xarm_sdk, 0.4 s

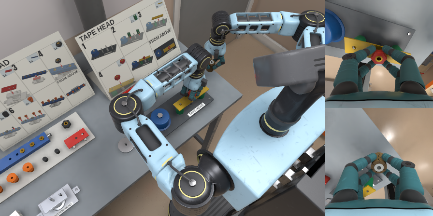R 435 -256 951, 0 0 -100, -67 -74 0, 9, tips 19 -12 131, 19 13 131, -19 13 130, -19 -12 130. L 373 -83 954, 0 0 -100, 25 -97 0, 13, tips 19 15 130, 19 -14 131, -19 -13 130, -19 14 131. Base. Camera 14 370 1816, 39 -32 -87, -64 -77 0
right.set_servo_cartesian([435.4, -255.9, 950.7, 180.0, -0.1, -42.3])
right.set_gripper_position(71)
right.move_thumb(19.2, -12.1, 130.6)
right.move_index(18.6, 13.5, 130.7)
right.move_middle(-18.6, 12.8, 130.5)
right.move_ring(-18.6, -12.4, 130.5)
left.set_servo_cartesian([373.4, -82.6, 953.7, 179.9, 0.2, 14.5])
left.set_gripper_position(96)
left.move_thumb(19.0, 14.6, 130.3)
left.move_index(18.6, -14.2, 130.7)
left.move_middle(-18.6, -13.4, 130.3)
left.move_ring(-18.6, 13.6, 130.6)
base.move(0.0, 0.0, 0.0)

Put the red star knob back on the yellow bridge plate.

right.set_servo_cartesian([435.5, -255.9, 950.8, 180.0, -0.1, -42.3])
right.set_gripper_position(0)
right.move_thumb(18.5, -6.5, 128.5)
right.move_index(18.6, 3.9, 126.7)
right.move_middle(-18.6, 3.5, 126.6)
right.move_ring(-18.6, -3.1, 126.6)
left.set_servo_cartesian([373.6, -82.6, 953.6, 180.0, 0.2, 57.5])
left.set_gripper_position(208)
left.move_thumb(19.0, 21.4, 131.3)
left.move_index(18.6, -21.3, 131.7)
left.move_middle(-18.6, -21.3, 131.3)
left.move_ring(-18.6, 21.6, 131.5)
base.move(0.0, -0.1, 0.0)
